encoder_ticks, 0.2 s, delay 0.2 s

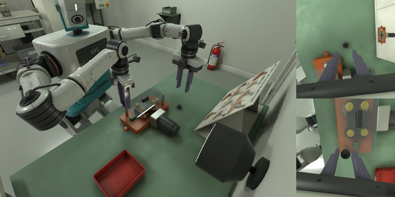R joints 95 31 -78 117 -79 101 26, 359 -91 115, 0 0 -100, 88 -48 0, 37. L joints 101 16 -86 60 -84 101 116, 570 114 142, 0 0 -100, 95 -32 0, 40. Torso joints 239. Base. Camera 692 -508 575, -35 69 -64, 89 45 -1
3130,2398,1164,3374,1144,3200,2347,37,3195,2228,1068,2727,1088,3199,3370,40,239,0,0,2048

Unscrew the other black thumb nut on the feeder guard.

3130,2398,1164,3374,1144,3200,2346,29,3195,2228,1068,2727,1088,3199,3370,40,239,0,0,2048
